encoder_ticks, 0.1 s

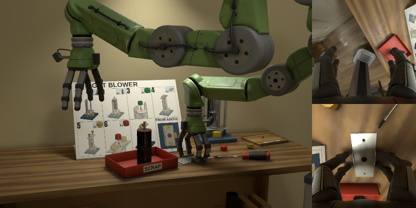R joints -7 -19 58 49 147 105 -13, 462 -151 865, 0 0 -100, -97 23 0, 69, tips 18 -43 147, 18 43 146, -18 43 146, -18 -43 147. L joints 11 -8 87 35 116 152 -138, 516 280 1113, 0 0 -100, 45 -89 0, 126, tips 18 74 147, 18 -74 147, -18 -74 147, -18 74 147. Torso joints 848. Base. Camera -372 916 1298, 68 -71 -18, -72 -69 0
1969,1830,2708,2602,3718,3248,1896,69,18,-43,147,18,43,146,-18,43,146,-18,-43,147,2172,1959,3042,2445,3373,3781,478,126,18,74,147,18,-74,147,-18,-74,147,-18,74,147,848,0,0,2048

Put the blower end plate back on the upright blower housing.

1968,1830,2709,2600,3717,3249,1891,51,18,-32,147,18,32,146,-18,32,146,-18,-32,147,2172,1959,3042,2444,3373,3781,478,126,18,74,147,18,-74,147,-18,-74,147,-18,74,147,848,0,0,2048
